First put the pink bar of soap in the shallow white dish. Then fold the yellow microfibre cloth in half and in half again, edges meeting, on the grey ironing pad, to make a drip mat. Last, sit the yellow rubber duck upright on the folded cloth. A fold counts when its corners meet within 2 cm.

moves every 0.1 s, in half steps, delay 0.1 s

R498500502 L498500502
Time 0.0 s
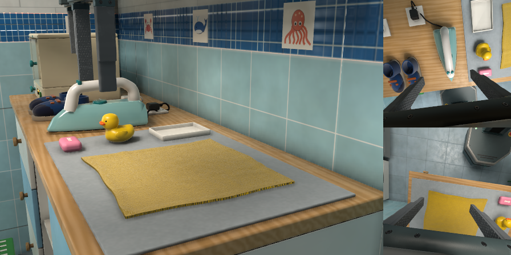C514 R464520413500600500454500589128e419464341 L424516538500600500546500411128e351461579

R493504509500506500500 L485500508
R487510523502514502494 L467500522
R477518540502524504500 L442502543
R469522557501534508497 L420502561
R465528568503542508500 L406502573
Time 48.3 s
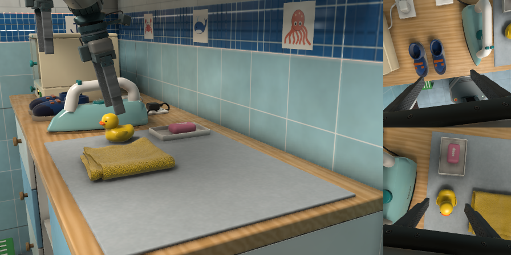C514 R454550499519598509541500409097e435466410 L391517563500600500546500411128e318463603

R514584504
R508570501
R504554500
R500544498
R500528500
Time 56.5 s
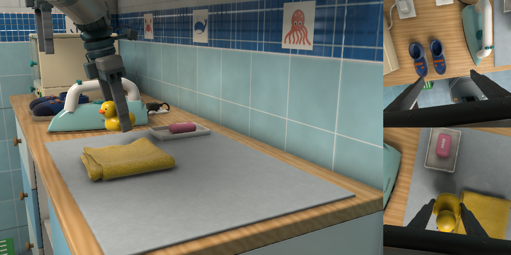C514 R460555485518598510549500413067e436471398 L391517563500600500546500411128e318464603

R533490375
R533506379e485500395
R526518402e486504420
R519526430
R512532455
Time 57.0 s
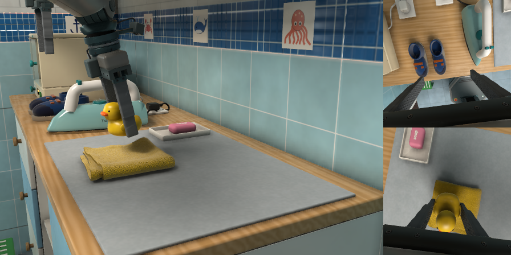C514 R467554462518598511549501413067e434469376 L391517563500600500546500411128e318464603

R506538468
R505540478
R502538484500500498510
R501528490500500498505
R498514496500500498505
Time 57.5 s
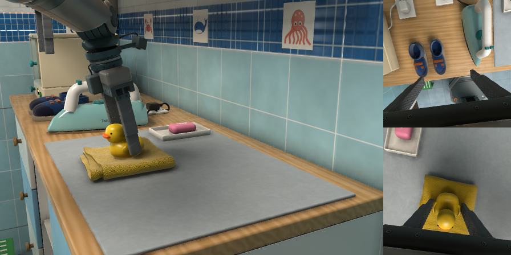C514 R468561457518598510549500413077e433473371 L391517563500600500546500411128e318464603

hold
R498502500
hold
hold
hold
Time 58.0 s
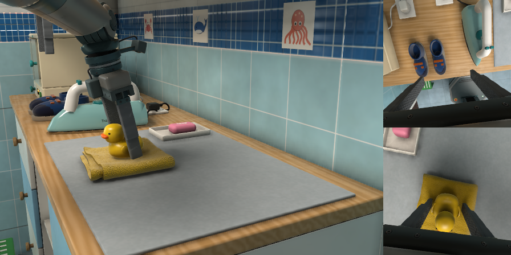C514 R469562456519598510549500413082e433474371 L391517563500600500546500411128e318464603

hold
hold
hold
hold
R498500502
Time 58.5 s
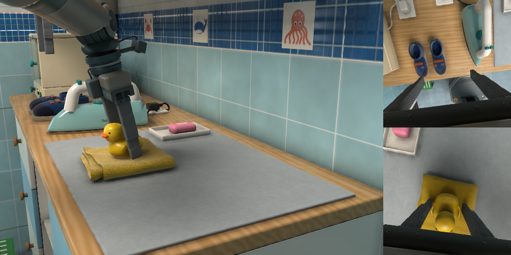C514 R469562456519598510549500413082e433474371 L391517563500600500546500411128e318464603

hold
hold
hold
hold
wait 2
R498480498
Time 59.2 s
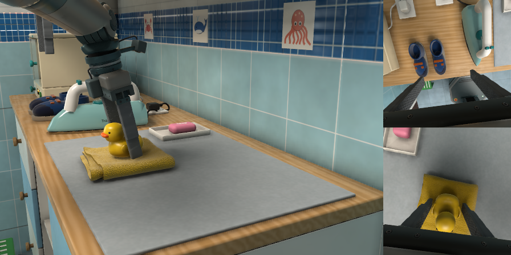C514 R469562457519598510549500413082e433474371 L391517563500600500546500411128e318464603

R496456498
R494424497
R489406495e494450487
R475396489e490444481
R460396481e486444470
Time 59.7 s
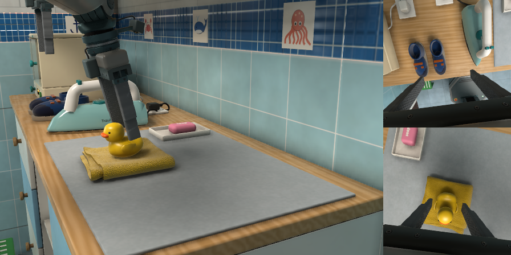C514 R468550456519598510549500413082e432469369 L391517563500600500546500411128e318464603

R445406471
R439416468
R445436471
R456454479
R473474487
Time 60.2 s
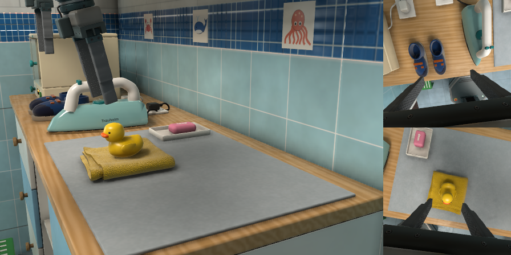C514 R457532451519598510549500413082e429459362 L391516563500600500546500411128e318464603

hold
R494498497500500502500
hold
hold
hold
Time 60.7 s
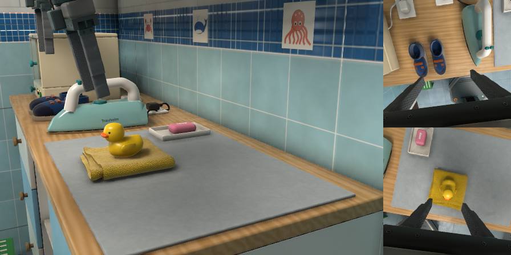C514 R455530450518598510549500413082e428458360 L391517563500600500546500411128e318464603

hold
R498500500
hold
hold
hold
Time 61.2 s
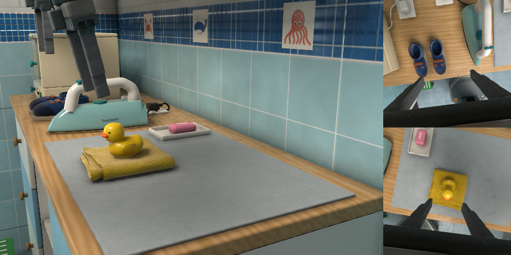C514 R455530450518598510549500413082e428458360 L391517563500600500546500411128e318464603

hold
hold
hold
hold
hold
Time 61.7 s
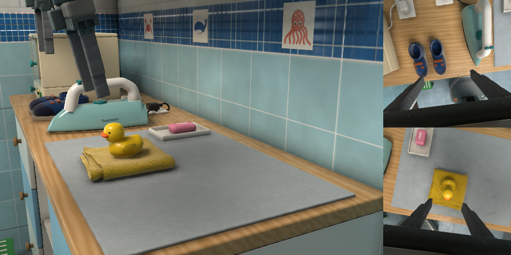C514 R455530450518598510549500413082e428458360 L391517563500600500546500411128e318464603

done
